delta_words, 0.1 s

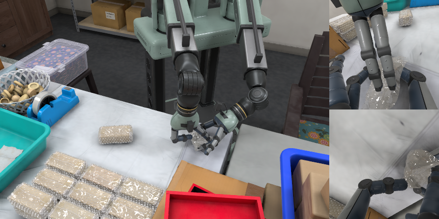R 50 671 602, -8 100 -3, 93 8 34, 55, tips 0 28 107, 12 100 131, -12 100 132. L 109 671 625, -82 46 -34, -24 26 93, 53, tips 0 17 145, 12 -90 139, -12 -18 146. Camera 692, 0 65 76, 100 1 0

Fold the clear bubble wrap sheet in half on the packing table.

R left 5 up 1 near 2 tipaway 0 close 1t500500500i500498501m500499500 L down 4 near 1 tipaway 1 open 1t500501500i500500500m500501500
